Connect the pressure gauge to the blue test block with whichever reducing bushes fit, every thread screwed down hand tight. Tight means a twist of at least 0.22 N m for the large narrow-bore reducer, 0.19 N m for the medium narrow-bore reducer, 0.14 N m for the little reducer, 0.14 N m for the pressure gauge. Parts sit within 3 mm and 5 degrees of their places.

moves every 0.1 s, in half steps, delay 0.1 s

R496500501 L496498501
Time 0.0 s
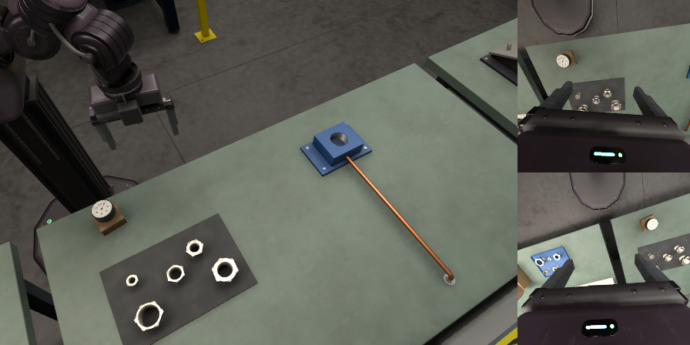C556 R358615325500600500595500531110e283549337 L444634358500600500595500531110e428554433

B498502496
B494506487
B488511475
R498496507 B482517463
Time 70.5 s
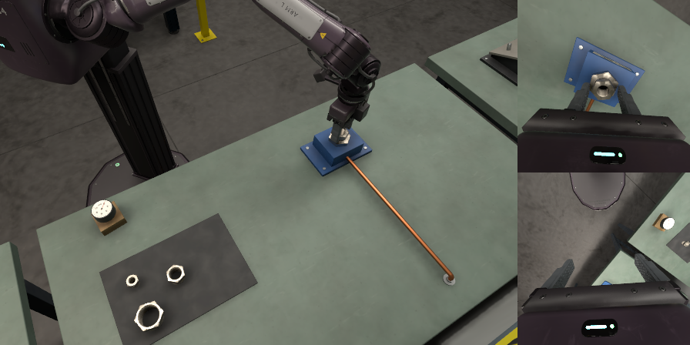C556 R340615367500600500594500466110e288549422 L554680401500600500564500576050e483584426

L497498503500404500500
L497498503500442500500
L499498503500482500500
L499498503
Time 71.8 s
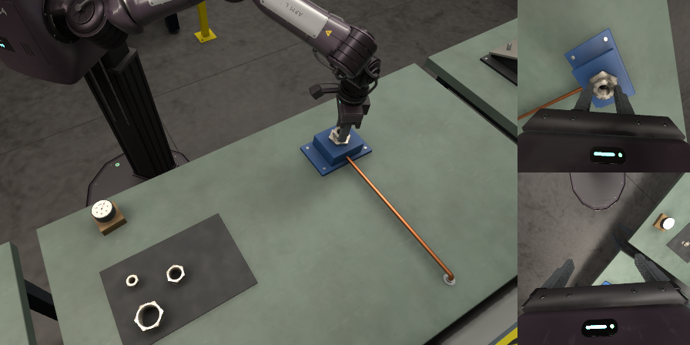C556 R340615367500600500594500466110e288549422 L554680401500600500504500600037e485589428

L497500503500584500500
L497500503500600500500
L497498503500604500500e492472480
L497498503500604500500
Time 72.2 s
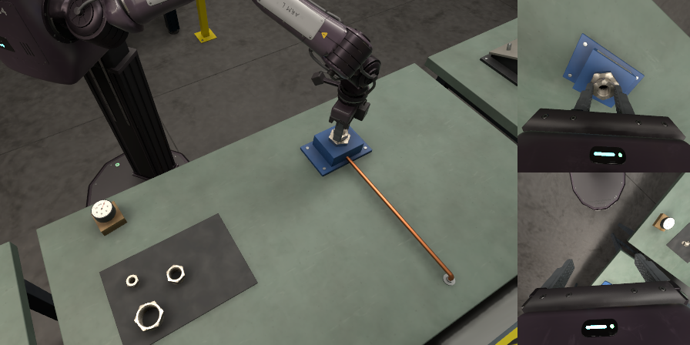C556 R340615367500600500594500466110e288549422 L554680400501600500562500578037e484586427

L497498503500604500500
L497498503500604500500
L497498503500604500500
L497498503500606500500
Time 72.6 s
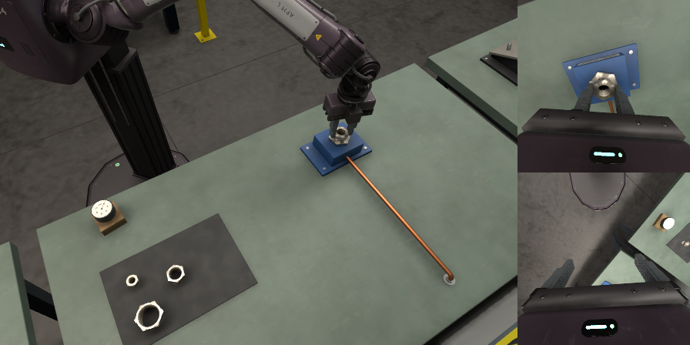C556 R340615367500600500594500466110e288549422 L553680400501600500600499509037e482580423

L500498504502604499500
L500498504502604499500
L499498503502604499500
L499498503502604499500
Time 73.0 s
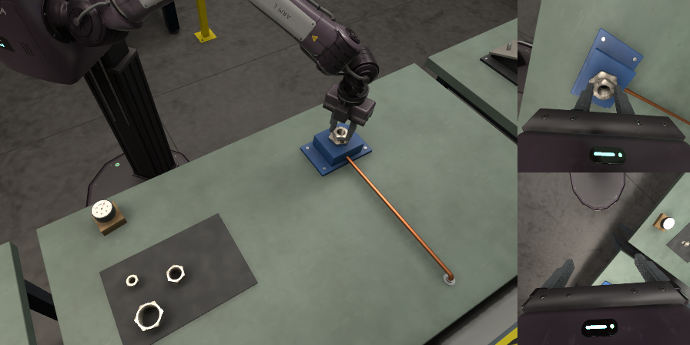C556 R340615367500600500594500466110e288549422 L553680400500600499575499434037e480576419

L499498503502604499500
L500498504502604499500
L500498504502604499500
L500498504502602499500
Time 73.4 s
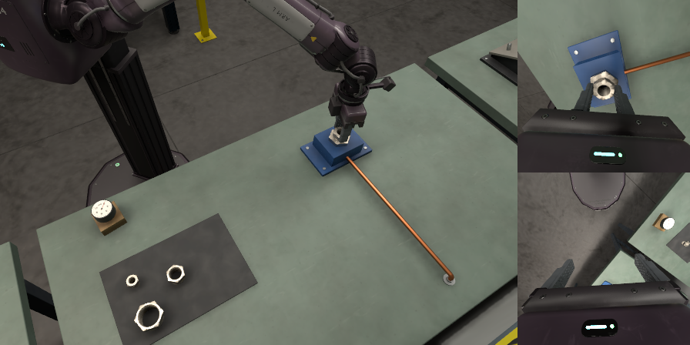C556 R340615367500600500594500466110e288549422 L553681400500600499504499400037e479575414

L499498503502602499500
L499498503502604499500
L499498503501604497500
L499498503501604497500
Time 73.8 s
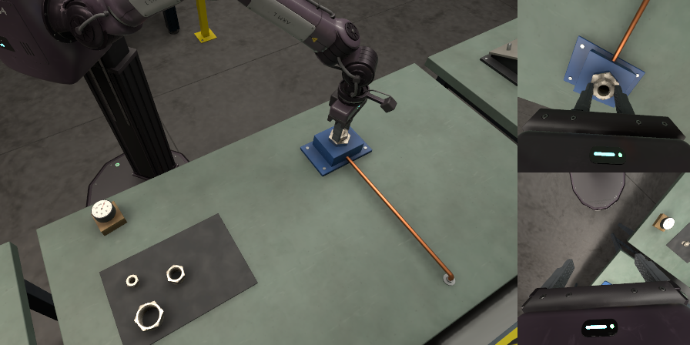C556 R340615367500600500594500466110e288549422 L553681401500600499431499428037e478575408

L499498503502604499500e502522467
L499498503502602499500
L499498503501602497500
L499498503499604498500
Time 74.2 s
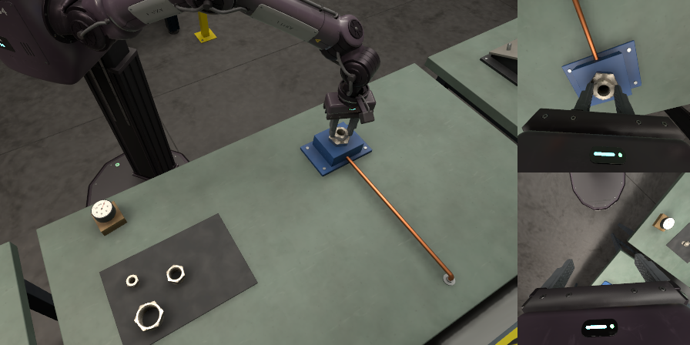C556 R340615367500600500594500466110e288549422 L553681401500600500401500489037e479579402

L499498503499596498500
L499498503499558498500
L499498503499520498500
hold
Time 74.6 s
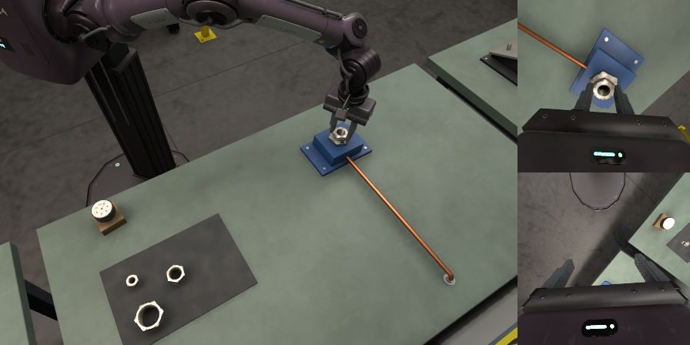C556 R340615367500600500594500466110e288549423 L553681401500600500415500553037e479583398

hold
L499498503499498498514
hold
hold
hold
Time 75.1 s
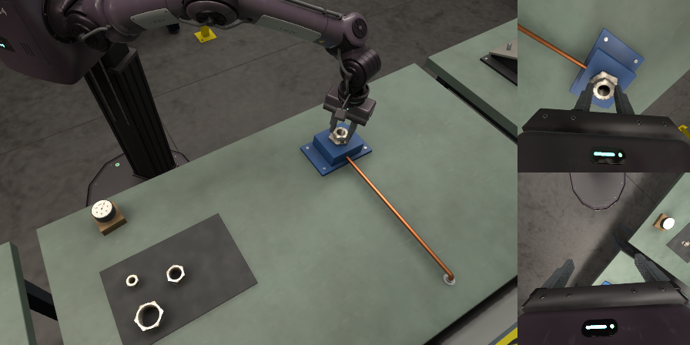C556 R340615367500600500594500466110e288549423 L553681401500600500415500553037e479583398

hold
hold
L498498501500494500500
L498498501500456500500
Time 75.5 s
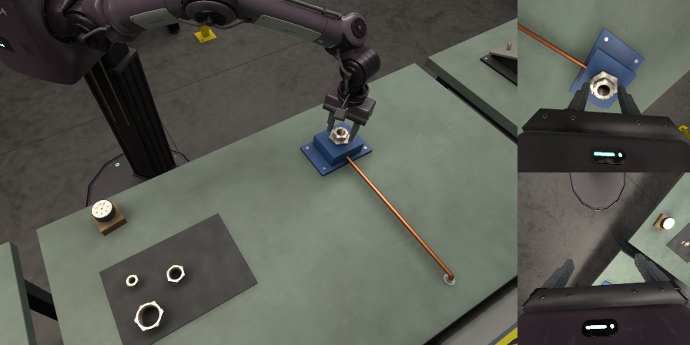C556 R340615367500600500594500466110e288549422 L553681401500600500415501553051e479583398

L499498503500416500500
L497498503500398500500
L497498503500396500500
L499498503500398500500
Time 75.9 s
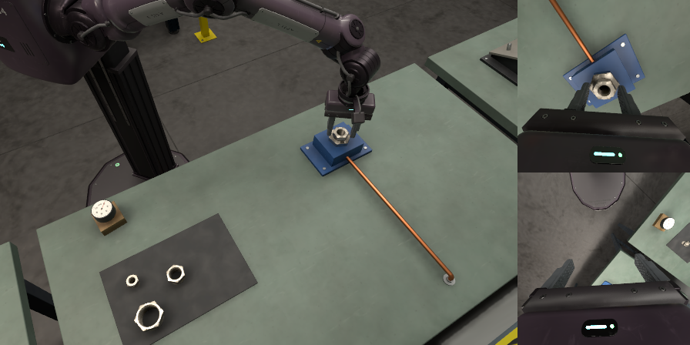C556 R340615367500600500594500466110e288549422 L553681401500600500400500502051e479579401

L499498503499396498500
L499498503499396498500
L499498503500396500500
L499498503500396500500
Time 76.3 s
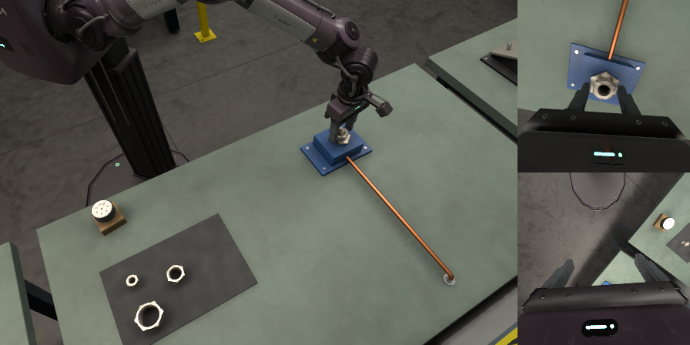C556 R340615367500600500594500466110e288549422 L553681401500600500430500429051e478576407

L498498501500398500500
L499498503500398500500
L499498503500398500500
L499498503502398499500
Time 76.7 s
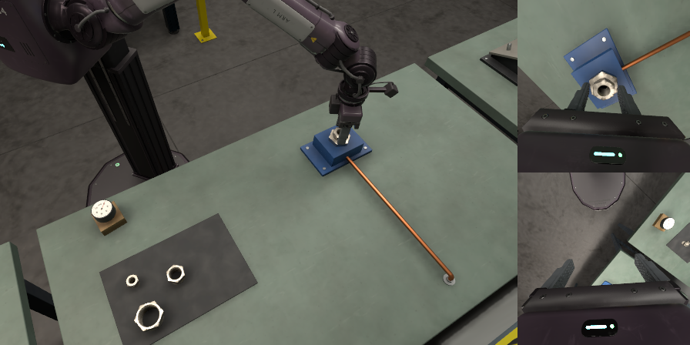C556 R340615367500600500594500466110e288549422 L553681401500600499503499400051e479575413

L499498503501396497500
L499498503499396498500
L499498503500398500500
L499498503500398500500
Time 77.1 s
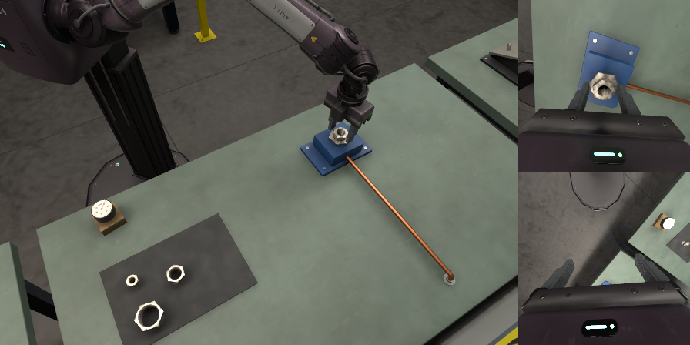C556 R340615367500600500594500466110e288549422 L553681401501600500567499426051e480576418

L498500501500396500500e509516512
L499498503500396500500
L498498501500398500500
L498498501498398501500
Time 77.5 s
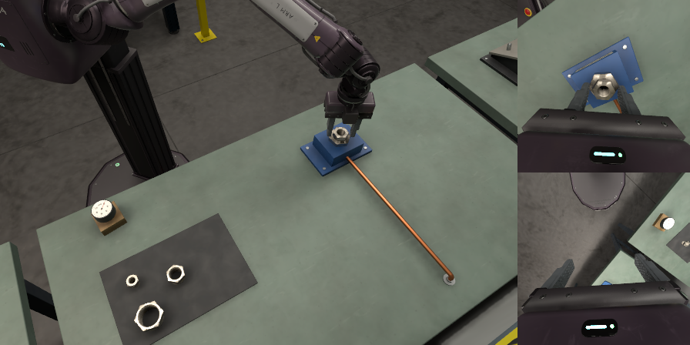C556 R340614367500600500594500466110e288549422 L554681401500600500600500497051e482579422

L497500503500396500500
L499498503500396500500
L499498503500398500500
L499498503500398500500
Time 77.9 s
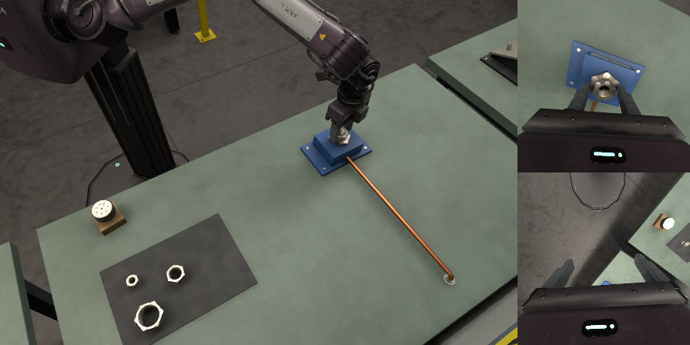C556 R340615367500600500594500466110e288549422 L553681400500600500564500577051e484585426

L497498503500404500500
L497498503500440500500
hold
hold
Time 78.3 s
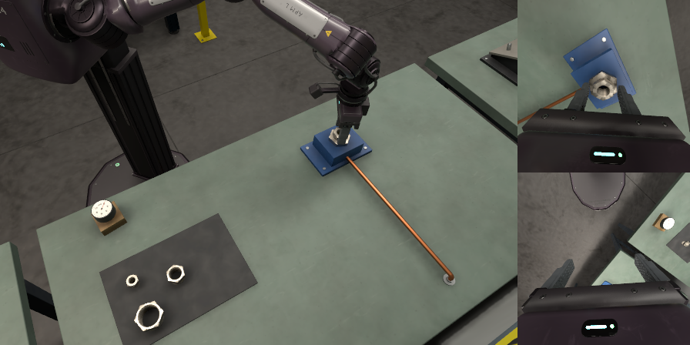C556 R340615367500600500594500466110e288549422 L553681401500600500504500600051e485590429

hold
L499500503500500500460
L499500503500500500460
L498498501500500500460
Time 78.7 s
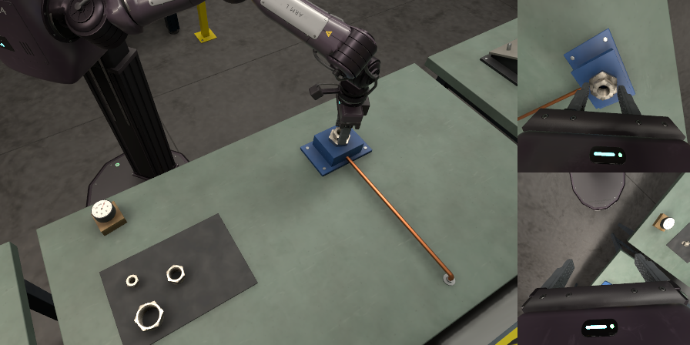C556 R340615367500600500594500466110e288549422 L553681401500600500503500600051e485590428

L499498503499500498460
L497498503497500499463
hold
L497498503500524500500
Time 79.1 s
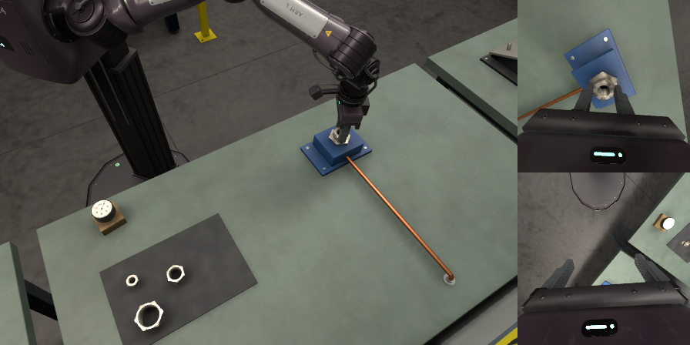C556 R340615367500600500594500466110e288549422 L554681401500600500503500600037e485590429

L499498503500568500500
L499498503500596500500
L499498503500602500500e491472478
L499498503500602500500
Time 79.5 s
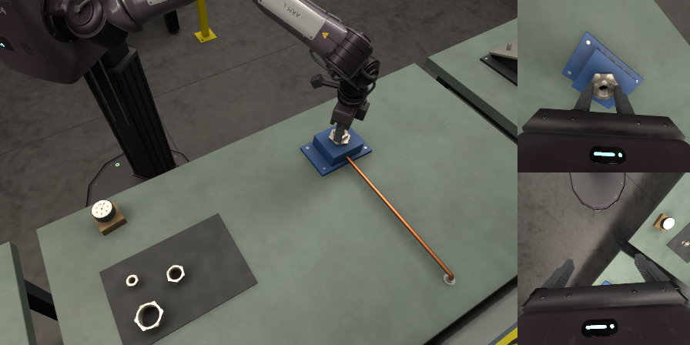C556 R340615367500600500594500466110e288549422 L554681401501600500555500584036e484587428

L499498503500604500500
L499498503500604500500
L499498503500604500500
L499498503500604500500
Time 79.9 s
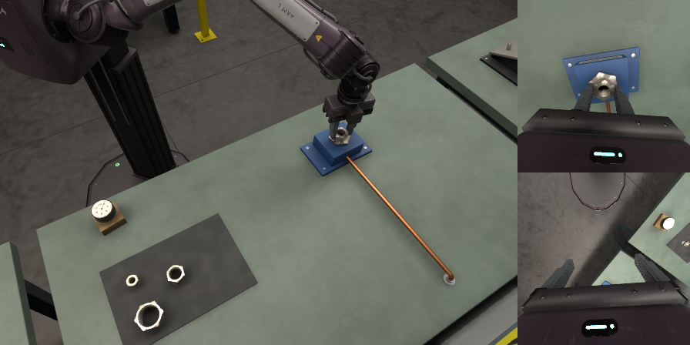C556 R340615367500600500594500466110e288549422 L553681400501600499598500519036e482581424

L499498503502604499500
L499498503502602499500
L499498503502602499500
L499496503502604499500
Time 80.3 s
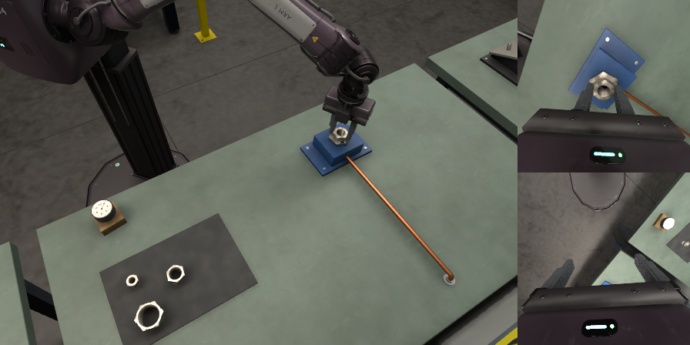C556 R340615367500600500594500466110e288549422 L553681400500600499582499442036e480577419

L499496503502604499500
L499496503502604499500
L499496503502604499500
L499496503502602499500
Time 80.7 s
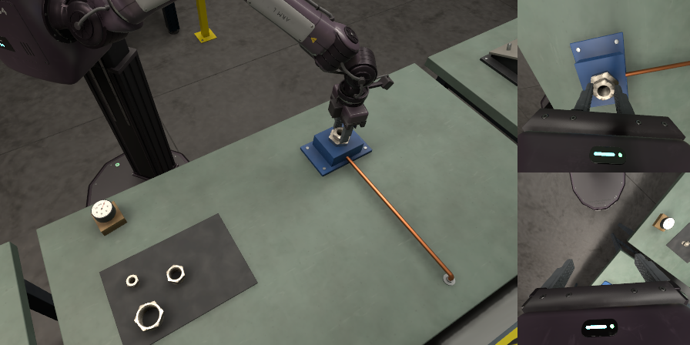C556 R340615367500600500594500466110e288549422 L553681400500600499514499401036e479575414

L499496503502602499500
L499496503502604499500
L499496503501604497500
L499496503501604497500
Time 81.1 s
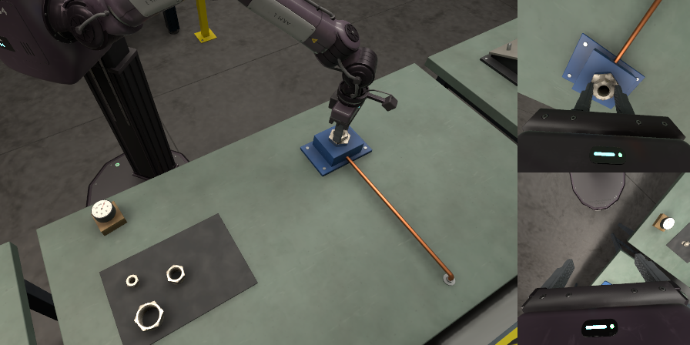C556 R340615367500600500594500466110e288549422 L553681400500600499439499421037e479576409

L499496503502604499500
L499496503502602499500
L499496503501602497500
L499496503499604498500
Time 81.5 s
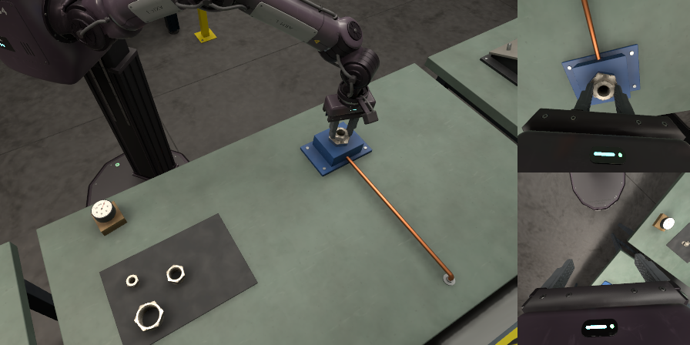C556 R340615367500600500594500466110e288549422 L553681401500600500402500479036e479578403

L499496503499604498500e507532474
L499496503499580498500
L499496503499536498500
L499496503499508498500
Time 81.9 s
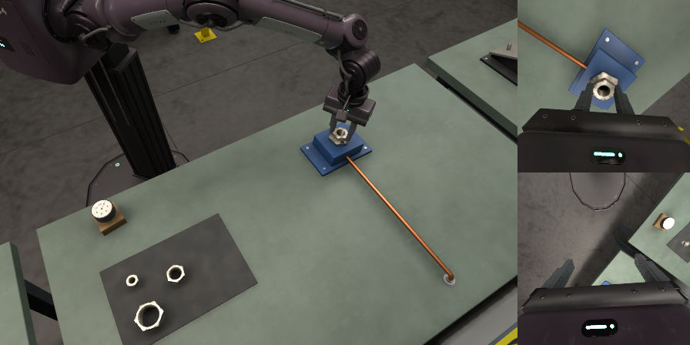C556 R340615367500600500594500466110e288549422 L553681401500600500414500550036e479583398

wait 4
L499494503
hold
hold
L499494503499500498514
hold
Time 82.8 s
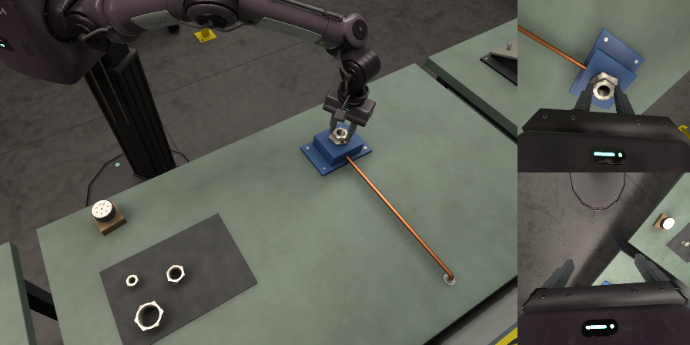C556 R340615367500600500594500466110e288549422 L553681401500600500415500553036e479583398

hold
hold
hold
L499500503
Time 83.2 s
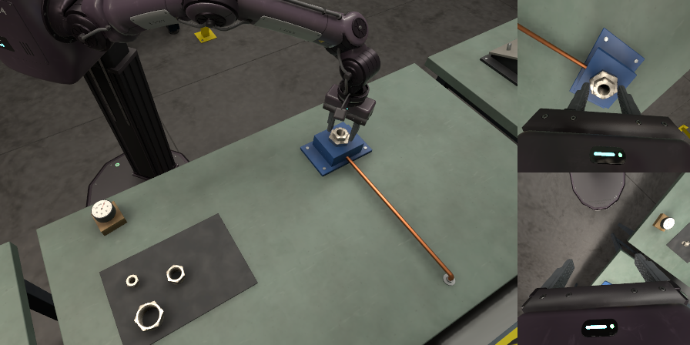C556 R340614367500600500594500466110e288549422 L554681401500600500415500553050e479583398

L499500503500476500500
L497498503500436500500
L496498501500410500500
L497498503500402500500
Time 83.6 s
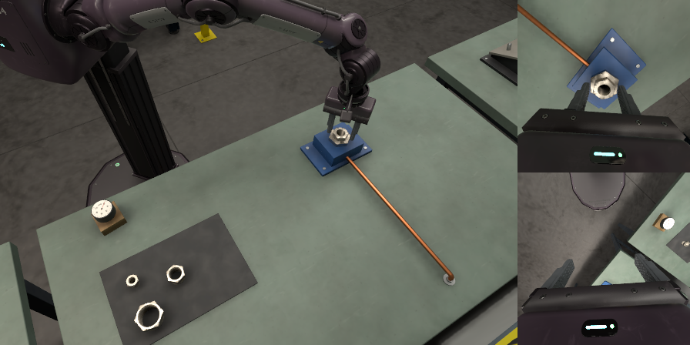C556 R340615367500600500594500466110e288549422 L554681401500600500409500540050e479582399

L499498503500402500500
L499498503500404500500
L498498501499404498500
L498498501499402498500
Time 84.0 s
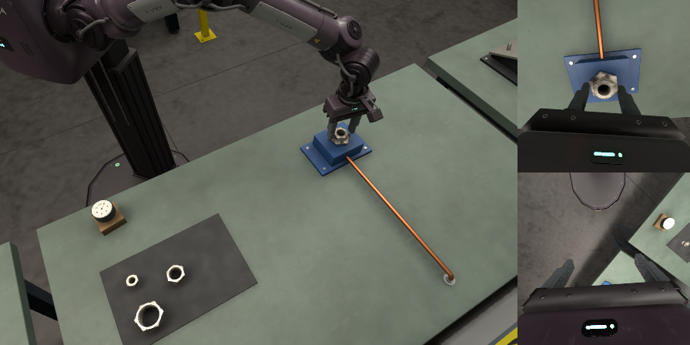C556 R340615367500600500594500466110e288549422 L554681401500600500409500458050e479578404

L499498503500402500500
L499498503500402500500
L499500503500402500500
L499500503500404500500
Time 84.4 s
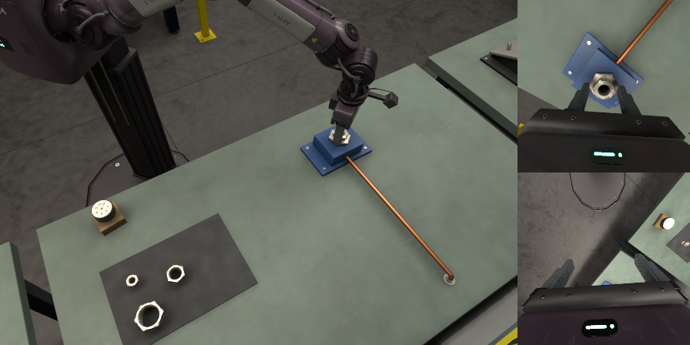C556 R340615367500600500594500466110e288549422 L553681401500600500463500407050e479575409

L499498503499404498500
L499498503499402498500
L499498503500402500500
L499496503500404500500
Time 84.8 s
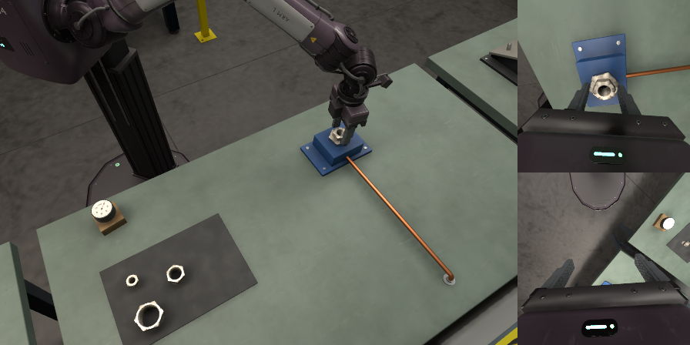C556 R340615367500600500594500466110e288549422 L553681401500600499538499407050e479575415

L499498503500404500500
L498498501500402500500
L499498503500402500500
L499498503500402500500
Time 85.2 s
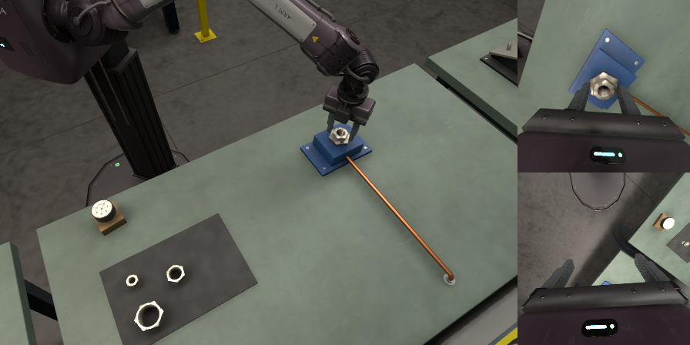C556 R340615367500600500594500466110e288549422 L553681401500600500591499459050e481577420

L499498503500404500500
L498498501500404500500
L496500501500426500500
L497500503500466500500
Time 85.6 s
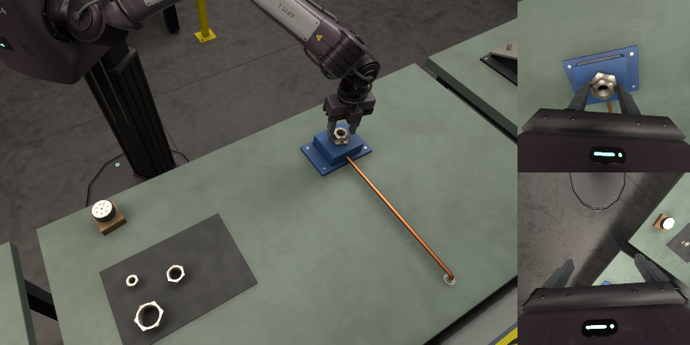C556 R340615367500600500594500466110e288549422 L554681401501600500597500524050e482581424

L499498503500492500500
hold
hold
hold
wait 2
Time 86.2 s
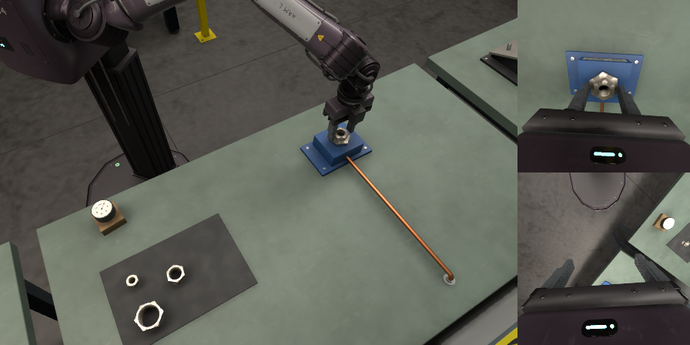C556 R340615367500600500594500466110e288549422 L553681401500600500588500547050e483582425

L499500503
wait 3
L499498503500500500460
L499498503500500500460
L499498503500500500460
hold
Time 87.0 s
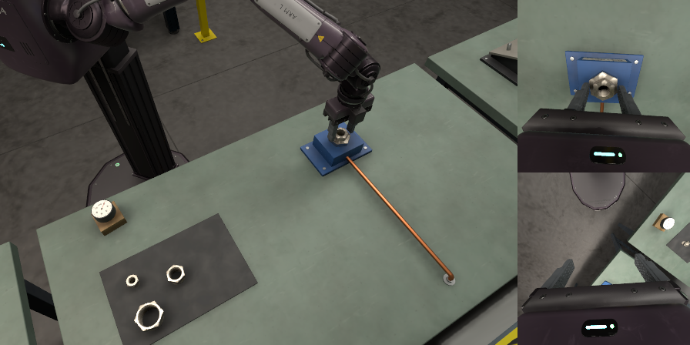C556 R340615367500600500594500466110e288549422 L554681401500600500588500547050e483583425

L497498503500500500460
L499498503500500500490
L499498503500524500490
L499498503500566500490
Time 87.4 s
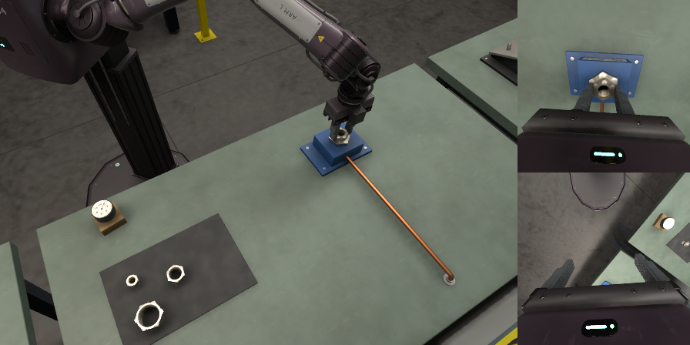C556 R340615367500600500594500466110e288549422 L553681400500600500590500545037e483583425

L499498503500594500500
L499498503500602500500
L499498503500604500500
L499498503500604500500
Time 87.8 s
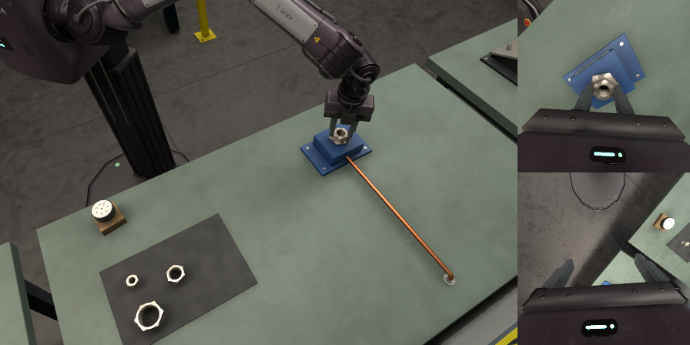C556 R340615367500600500594500466110e288549422 L553681400500600500597500475037e482579422

L499498503500602500500e492488469
L499498503500602500500
L499498503500604500500
L499498503500602500500
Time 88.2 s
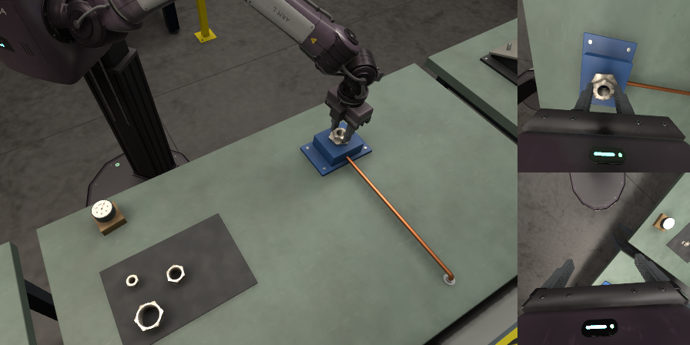C556 R340615367500600500594500466110e288549422 L553681400500600500550500413037e480576416

L499498503500602500500
L499498503502602499500
L499498503502602499500
L499498503502604499500
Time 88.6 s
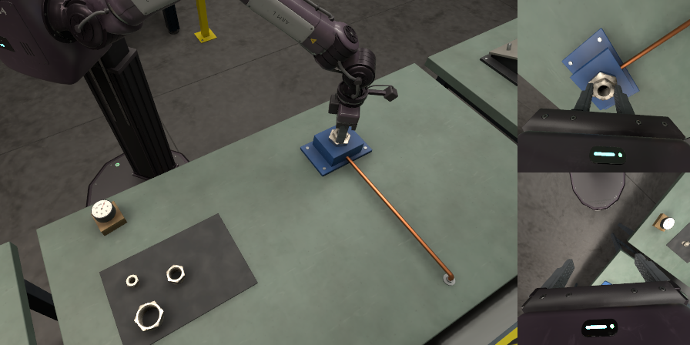C556 R340615367500600500594500466110e288549422 L553682400500600500482500402037e479575411

L499496503502604499500
L499496503502602499500
L499496503502602499500
L499496503502602499500
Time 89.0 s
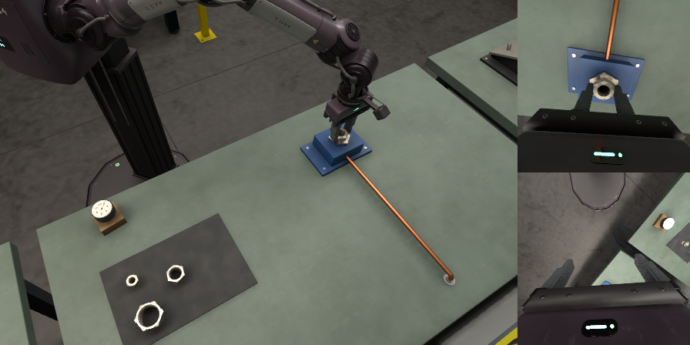C556 R340615367500600500594500466110e288549422 L553682401500600499412500453037e478577405

L499496503502602499500
L499496503502604499500
L499496503502604499500
L499496503499602498500
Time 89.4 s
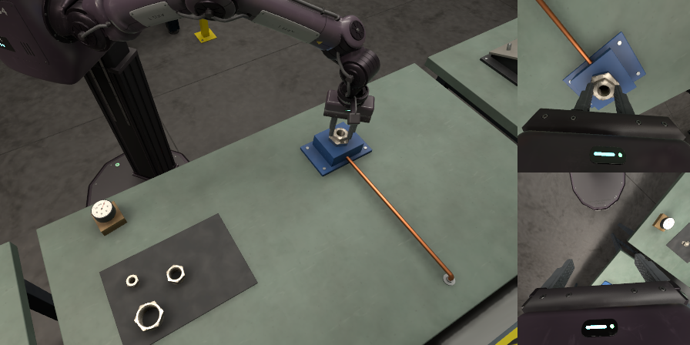C556 R340615367500600500594500466110e288549422 L553682401500600500405500531037e479581400

L499496503499602498500
L499496503502602499500
L499496503500594500500
L499496503499578498500
